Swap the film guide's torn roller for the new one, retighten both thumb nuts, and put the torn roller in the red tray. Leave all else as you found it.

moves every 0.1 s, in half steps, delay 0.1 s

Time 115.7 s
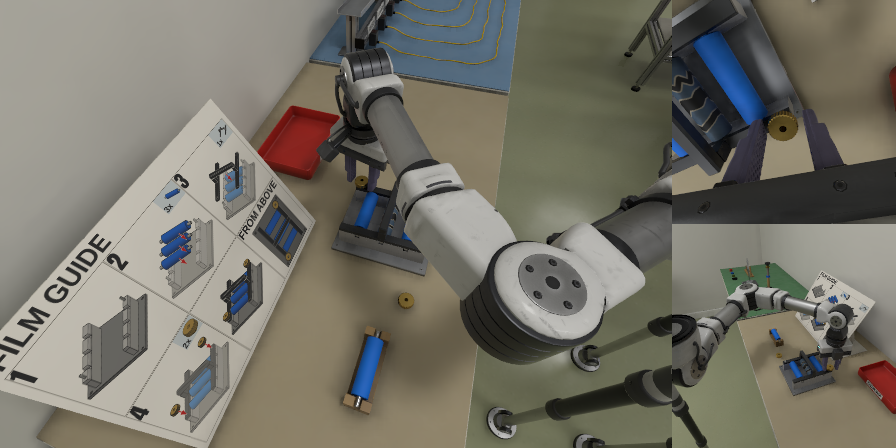C556 R506630358500600500422500562036e538575274

R500502500499606498500
R501502502500606500500
R500500500500606500500
R500500500500606500500
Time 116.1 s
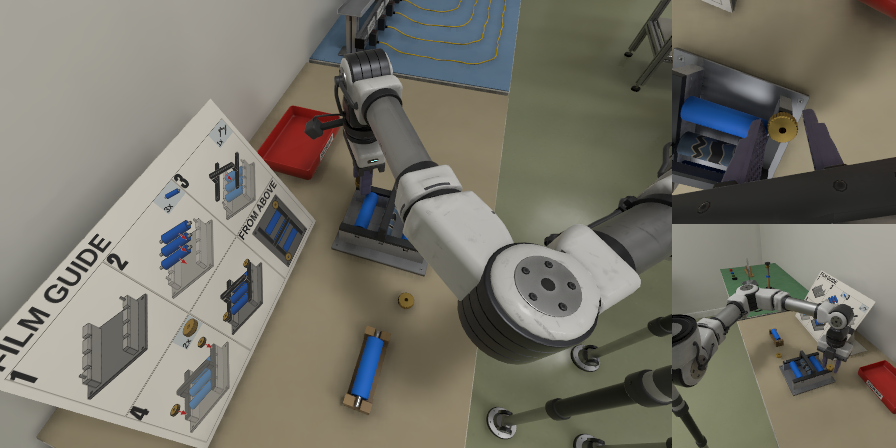C556 R506631358500600500485500599036e538576274

R500500500500608500500
R500500500500608500500
R500500500500602500500
R501500502500584500500
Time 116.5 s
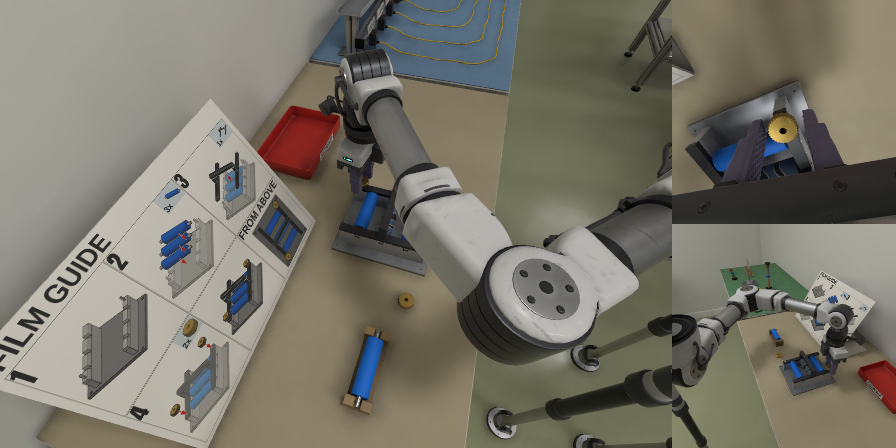C556 R506631358500600500557500583036e538577274

R501500502500562500500e498510501
R500500500500536500500
hold
hold
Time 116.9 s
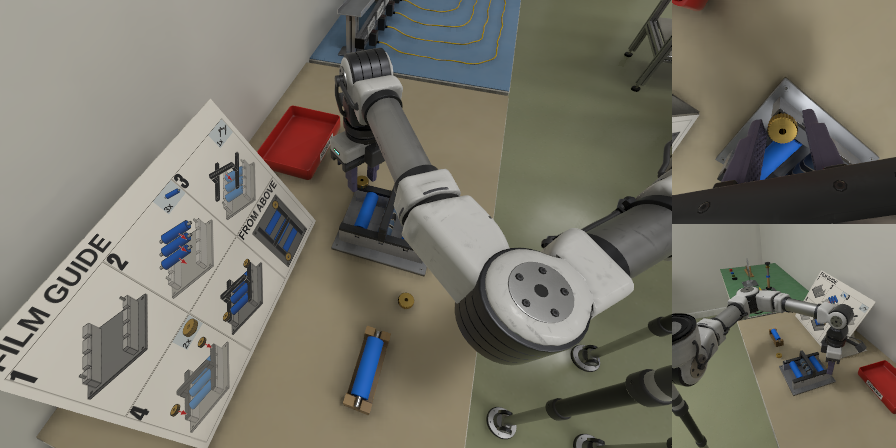C556 R506631358500600500583500555036e537579274

hold
R500500500500500500463
hold
hold
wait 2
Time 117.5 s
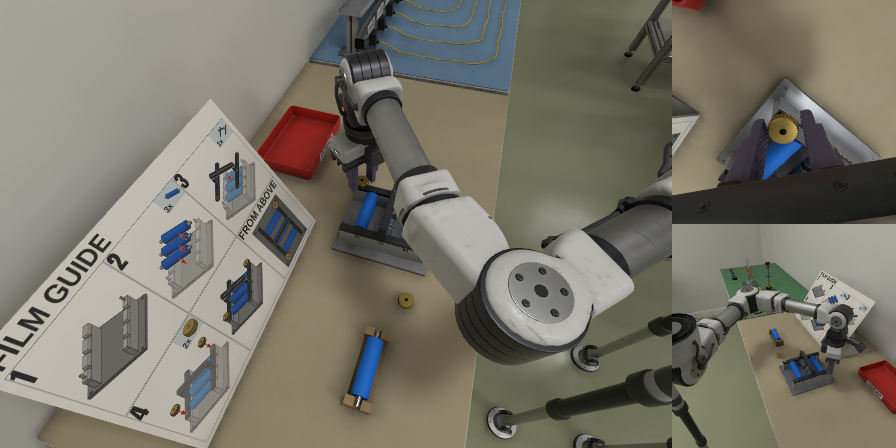C556 R506631358500600500583500555027e537579274

hold
R501500502500496500500
R501500502500478500500
R501500502500456500500
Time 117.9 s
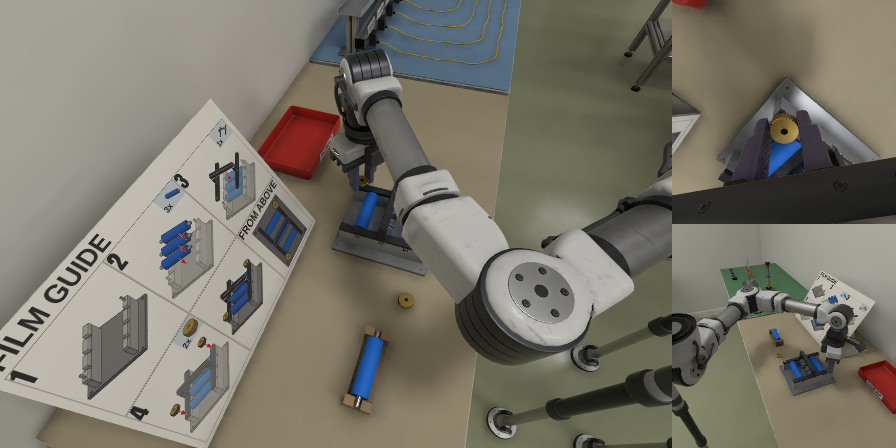C556 R506631358500600500582500557026e537579274

R501498502500428500500
R501498502500406500500
R501498502500396500500
R501498502500394500500
